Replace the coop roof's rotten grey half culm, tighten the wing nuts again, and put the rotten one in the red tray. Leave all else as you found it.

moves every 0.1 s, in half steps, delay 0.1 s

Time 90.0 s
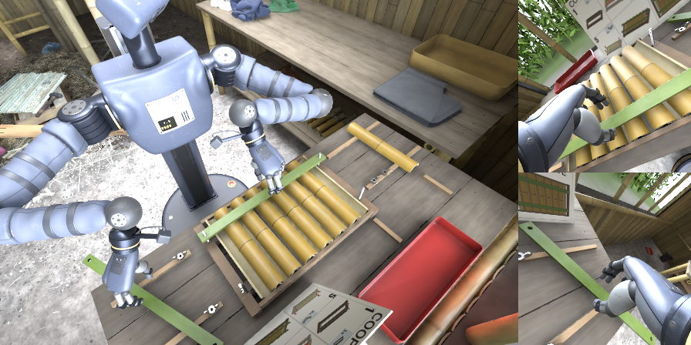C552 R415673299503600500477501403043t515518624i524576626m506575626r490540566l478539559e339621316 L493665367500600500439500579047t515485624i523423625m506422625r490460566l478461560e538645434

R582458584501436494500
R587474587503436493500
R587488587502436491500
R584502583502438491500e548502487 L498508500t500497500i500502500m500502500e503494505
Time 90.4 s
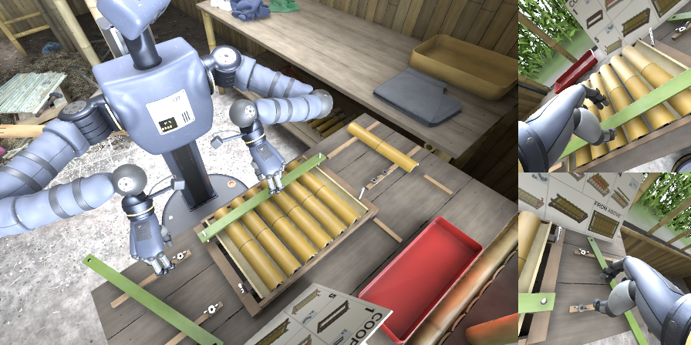C552 R433665317506600503524501403043t515518624i524576626m506575626r490540566l478539559e345617315 L493665367500600500439500579047t515485624i523423625m506422625r490460566l478461560e538646433

R577518579503442493500e549508489 L500524502t501488498i500506499m500506498r500500498l501499499e507488515
R559530561501456494500e537516492 L502536502t500496500i500502500m500502500r500499500l501500500e506494519
R534538533501472496500 L500540502t501487498i500507499m500507499r500499498l500500498e502508516
R515540513502486498500 L498536500t499504501i500499500m500499501r500500501l500500501
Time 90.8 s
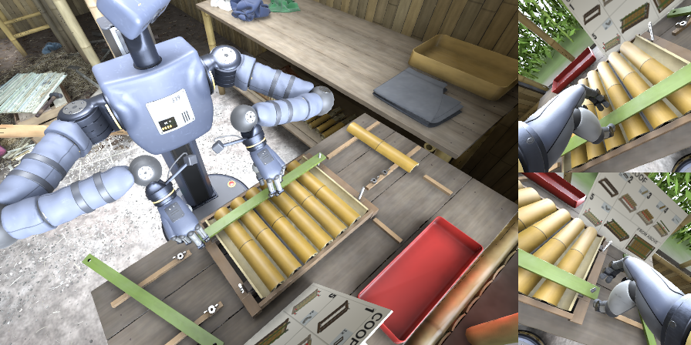C552 R447669332509599506558500419043t515518624i524576626m506575626r490540566l478539559e355618312 L493670368500600500439500579036t515477624i523426625m506426625r490460565l479461559e539644436

R503542503 L498530500l500500501
R500530500 L500522500
R500514498 Lt500503500
hold
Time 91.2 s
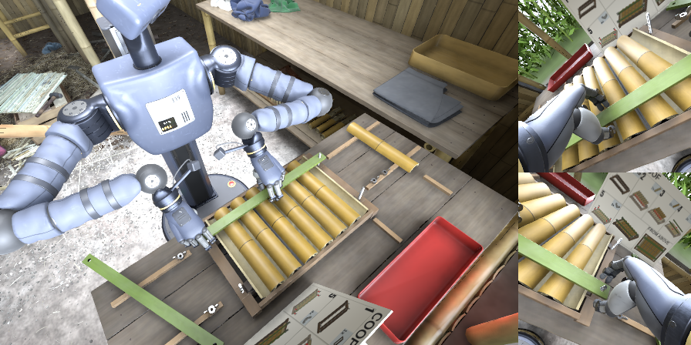C552 R448676333509599507561500421043t515518624i524576626m506575626r490540566l478539559e356623312 L493676368500600500439500579039t515480624i523426625m506426625r490460566l479461560e538647438

hold
hold
Rt500505500i500494500m500494500 Lt500495500i500504500m500505500
hold
Rt500505500i500494500m500494500 Lt500495500i500504500m500505500
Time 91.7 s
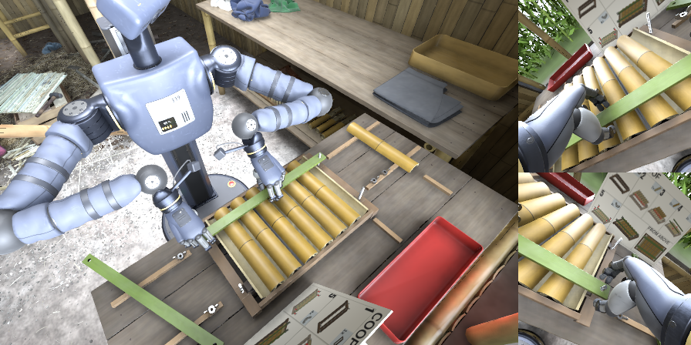C552 R448676333509599507561500421035t515521624i524571626m506571626r490540566l478539559e356623312 L493676368500600500439500579033t515478624i523429625m506429625r490460566l479461560e538647438

Rt500504500i500493500m500494500 Lt500496500i500504500m500505500
Rt500504500i500493500m500494500 Lt500497500m500505500
Rt500504500i500493500m500494500 Lt500496500i500504500m500501500
Rt500505499i499496499m500497499 Lt500501500i500504500
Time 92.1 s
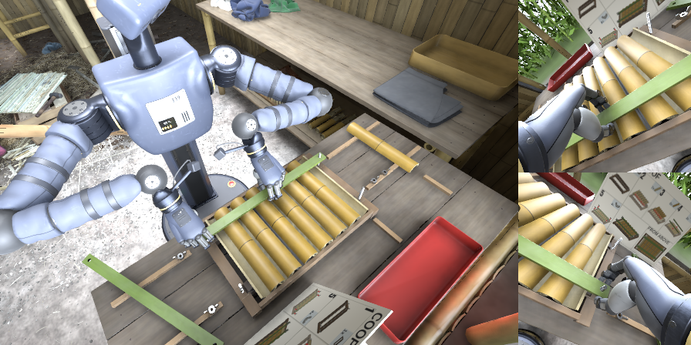C552 R448676333509599507561500421027t515523625i524565626m506566626r490540566l478539559e356623312 L493676368500600500439500579028t515475624i523432625m507433626r490460566l479461560e538647438

Rt501517496i499492497m500494497r500500498l501501498 Lt500496499i500501500m500504499
Rt503527491i498488495m500489494r500500497 Lt501485496i499505498m499509497r500500498l500500498
Rt503530490i498486495m500488494r500500497l501501497 Lt503474492i499510497m499513495r500500497l501500497
Ri498485495m499486494r500500497 Lt503471490i499512496m499514494r500500497
Ri498484495r500500497l500500498 Lr500500497l501499497
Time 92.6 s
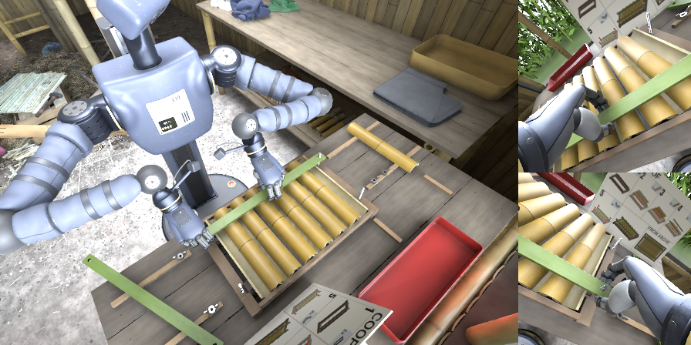C552 R448676333509599507561500421024t515525624i524565625m507565625r490540563l479540556e356623312 L493676368500600500439500579025t515473624i524434625m506434625r490460564l479461557e538647438

Rr500500497l500500498 Li498512496r500500497
Rr500500497l500500498 L500500500r500500497l500500498
Lr500500497l500500498
R500492502t503529490r500501497l500501498 L500494500
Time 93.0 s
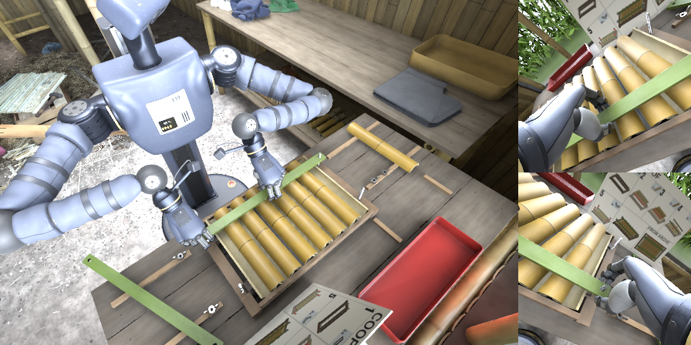C552 R448676333509599507561500421024t515525624i525564626m506564625r490540559l479540554e356623312 L493676368500600500439500579024t515473624i523434625m506434625r490460560l479460555e538647438

R500480502 L500480500r500499497l500499498
R500470500 L500468500
R498466500r499501499l500501499 L498464500e506474488
R498462500 L500462500r499499499l500499499e510462492
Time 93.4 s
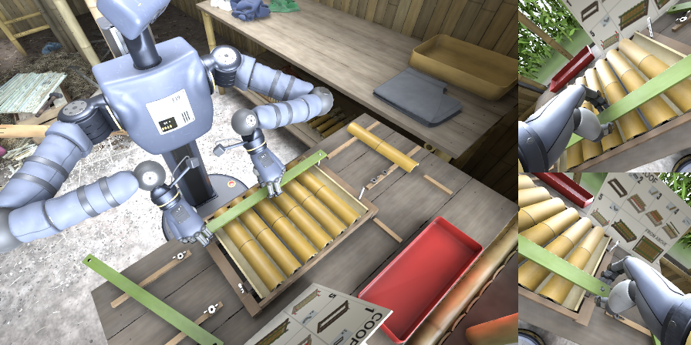C552 R448672333509599507561500421024t515525624i525564626m506564625r490541557l478541552e356621312 L493672368500600500439500579024t515473624i523434625m506434625r490459557l479459552e538646437

R500456500 L500456500e512448491
R500462500m500487495r500502499l500500499 L500462500e511456493
L500478500r500498499
R500496500
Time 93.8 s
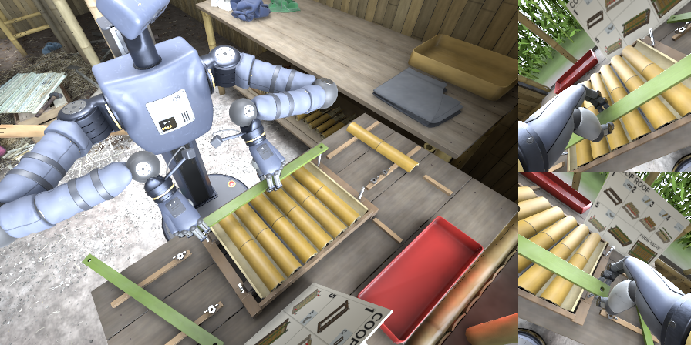C552 R448664333509599507561500421024t515525624i525564626m507564625r490543556l478542551e356617312 L493664368500600500439500579024t515473624i523434625m506434625r490458556l478459551e540637435

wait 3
Rt501515497i498492498m499493498
Rt501500500i500499500m500499500
Rt500499500i500501500m500501500
Rt500498500i500503500m500503500
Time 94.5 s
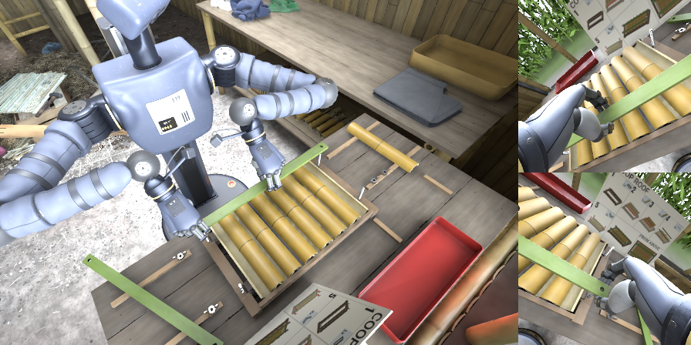C552 R448664333509599507561500421028t515523625i525565626m507565626r490543556l478542551e356617312 L493664368500600500439500579024t514473624i523434625m506434625r490457556l478459551e540636435

Rt500497500i500504500m500504500
Rt500494499i500509499m500508499r500499502l500499501
Rt500493500i500511500m500510500r500496504l501497503
Ri499508500r500499505l500499504
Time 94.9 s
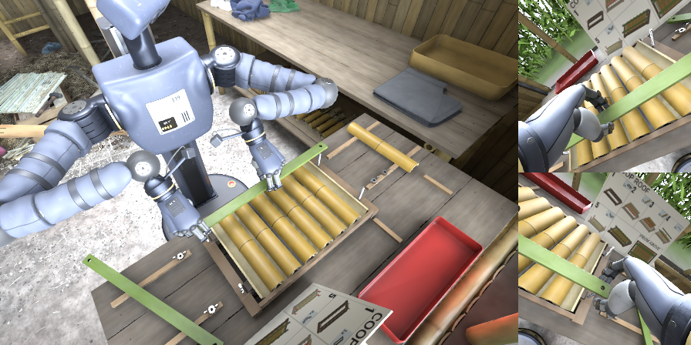C552 R448664333509599507561500421042t515517624i525575625m507574625r490542558l478540552e356617312 L493664368500600500439500579024t515473624i523434625m506434625r490457556l478459551e540636435

Rt500498500r500499503l501499503
Rr500501504l501500505
hold
Rr500501503l500500504
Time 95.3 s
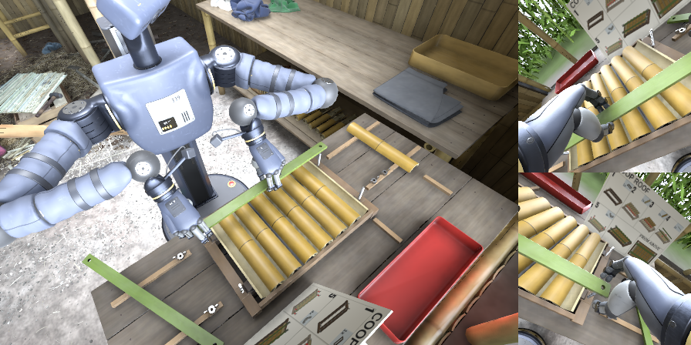C552 R448664333509599507561500421047t515516624i524578626m507578626r490541562l479539557e356617312 L493664368500600500439500579024t515473624i523434625m506434625r490457556l478459551e540636435

Rr500500502
hold
R495500497r500499501
R486500491
R473496479r500499501 L508498508
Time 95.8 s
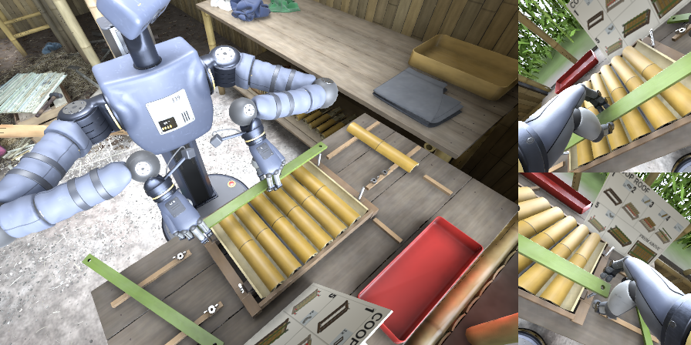C552 R448664332509599507561500421047t515516624i524578626m507578626r490541565l478539560e354617313 L493664368500600500439500579024t515473624i523434625m506434625r490457556l478459551e540636435

R458490468 L523492521
R463488471 L552488531
R481494488 L584488536t502473490
L608492535
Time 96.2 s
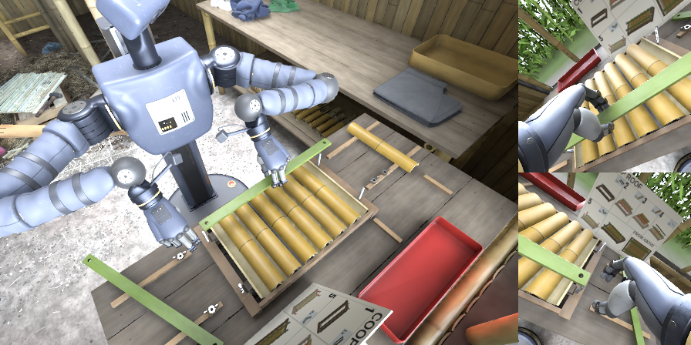C552 R441662327509599507561500421047t515516624i524578626m507578626r490540566l478539560e345617315 L499662371500600500439500579024t515473624i523434625m506434625r490457556l478459551e542635443

L621496528
L625498517
L625500511
R506500509500494498500t500503500i500498499m499498499e502492500 L627504508e490482566
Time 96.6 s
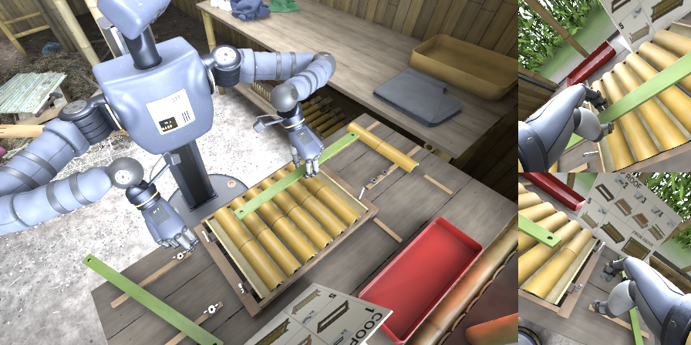C552 R441662327509599507561500421047t515516624i524578626m507578626r490540566l478539560e344617315 L524661377500600501439499579024t515473624i523434625m506434625r490457556l478459551e543631468

R523498528497484497500t500510499i500494499m499494498r500500498l501500498 L629506508e492482545
R545498553492470494500t500504500i500498500m500497500r500500499l501500500 L628508504
R565498578490456492500t500499500m500501500r500500501 L627510500
R576502593490446490500m500502501l500500501 L626514496
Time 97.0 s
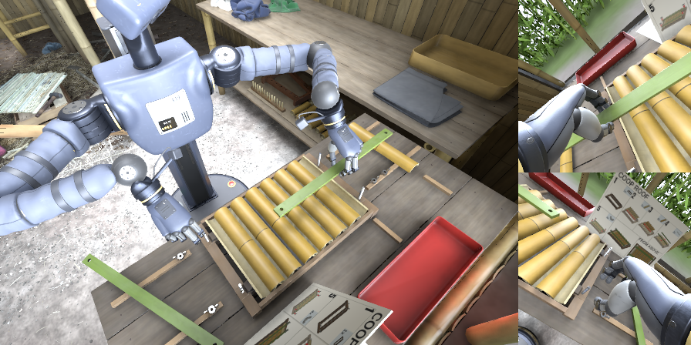C552 R445662333511599506570496429037t515522624i524574625m506573624r490540565l479539559e348616314 L551663379500600501439499579024t515473624i523434625m506434625r490457556l478459551e542628478

R582506600489442488500r500500501e588510488 L626518494
R584508602489440486500e588508492 L625520492
R584510602489440486500 L623524489e507512457
R582514600489442488500 L621530483
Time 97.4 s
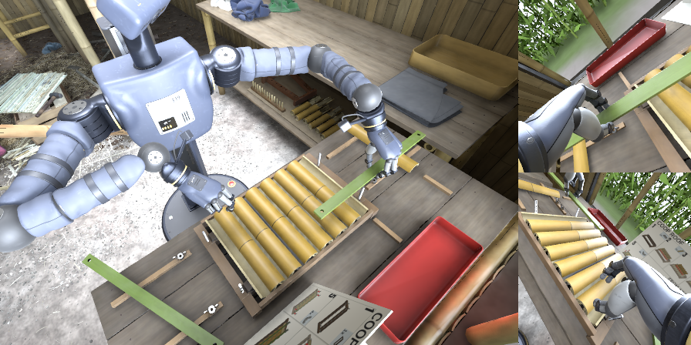C552 R463663354517599503592485465042t515518624i524575625m506576625r490540566l479539560e367618311 L579666378499600501439499579024t515473624i523434625m506434625r490457556l478459551e542630474

R579520597489442488500 L618536477
R565528580492450490500 L606548472
R547530555494462491500 L590558463
R525524531496476493500 L563560463
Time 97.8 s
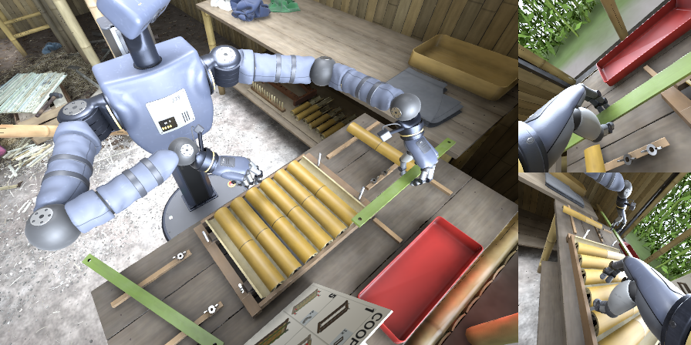C552 R481668375523597504597476509042t515518624i524575625m506575625r490540566l479539560e389623314 L607676374499600500439499579024t515473624i523434625m506434625r490457556l478459551e543634452

R509512512 L536550469t501474491m500515494
L516538480
L502534489
R500500500 L497526497
